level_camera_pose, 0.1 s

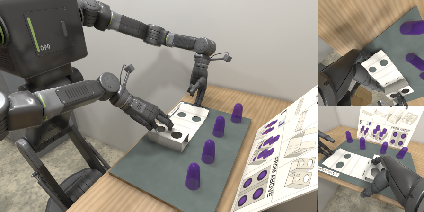R -23 437 620, 27 86 43, 85 -1 -52, 96, tips 15 -12 123, 24 106 124, 8 106 125, -10 40 66, -22 39 60. L 138 433 769, -45 50 -74, -26 -87 -43, 96, tips 15 12 123, 24 -105 124, 6 -106 125, -10 -40 66, -21 -39 60. Base. Camera 1359, -1 52 86, 100 3 0
R494609405527586543585499448096t500500500i500500500m500500500r500500500l500500500 L534608442455550426474413457096t500500500i500500500m500500500r500500500l500500500 B500500500

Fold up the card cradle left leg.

R494612405526587543585500448096m499500500l500500501 L534606441455550426474413457096
